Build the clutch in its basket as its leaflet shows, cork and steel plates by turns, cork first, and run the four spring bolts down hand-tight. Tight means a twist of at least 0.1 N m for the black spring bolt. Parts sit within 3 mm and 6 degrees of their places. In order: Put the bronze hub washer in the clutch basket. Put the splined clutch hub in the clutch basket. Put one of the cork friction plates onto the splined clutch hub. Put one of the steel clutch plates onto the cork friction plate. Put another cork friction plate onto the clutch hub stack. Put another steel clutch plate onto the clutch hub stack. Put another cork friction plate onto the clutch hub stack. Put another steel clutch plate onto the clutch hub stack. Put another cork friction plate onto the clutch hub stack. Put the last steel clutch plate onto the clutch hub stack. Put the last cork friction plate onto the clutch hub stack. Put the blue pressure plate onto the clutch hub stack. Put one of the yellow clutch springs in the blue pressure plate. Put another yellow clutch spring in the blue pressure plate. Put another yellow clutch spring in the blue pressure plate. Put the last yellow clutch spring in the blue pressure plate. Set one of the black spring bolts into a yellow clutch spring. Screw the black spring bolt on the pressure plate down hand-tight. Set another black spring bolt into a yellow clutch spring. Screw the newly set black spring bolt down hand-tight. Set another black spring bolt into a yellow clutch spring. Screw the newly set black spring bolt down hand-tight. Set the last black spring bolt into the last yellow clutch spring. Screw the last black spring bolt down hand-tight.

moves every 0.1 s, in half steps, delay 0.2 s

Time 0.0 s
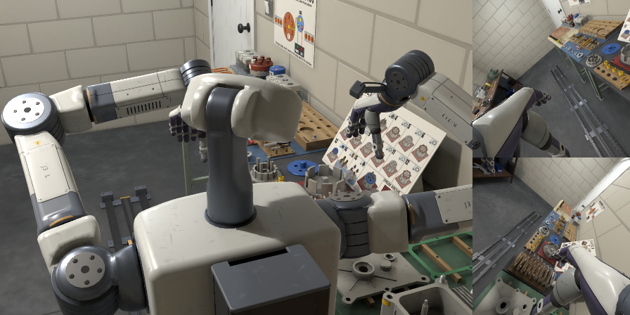C528 R572636516500600500467500595096t515488623i521606624m504606625r487607622l472604602e634626444 L476640525500600500533500406096t515512623i521394624m504394625r487393622l472396602e407601472

hold
R500496500 L500496500
R500488500e500488500 L500488500e500488500
R500478500e501476498 L500476500e500476500
R500466500e499462497 L500464500e500464500
R500454500e501458503 L500456500e500458500
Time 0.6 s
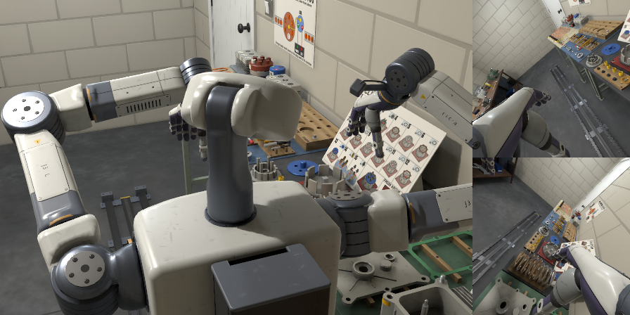C528 R572634516500600500467500595096t515488623i521606624m504606625r487607622l472604602e634626444 L476639525500600500533500406096t515512623i521394624m504394625r487393622l472396602e407601472

R500444500e499454509 L500446500e501450498
R500446500e500454507 L500446500e501450498
R500452500e501456503 L500450500e500454500
R500456500e500454500 L500454500e500454500
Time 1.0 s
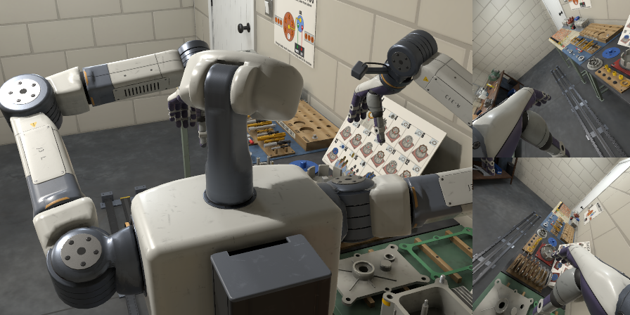C528 R572624516500600500467500595096t515488623i521606624m504606625r487607622l472604602e634618445 L476629525500600500533500406096t515512623i521394624m504394625r487393622l472396602e407593472

R500454500e500454500 L500454500e500454500
R500454500e500454500 L500454500e500454500
R500452500e499454502 L500452500e500454500
R500456500e500454500 L500456500e500456500
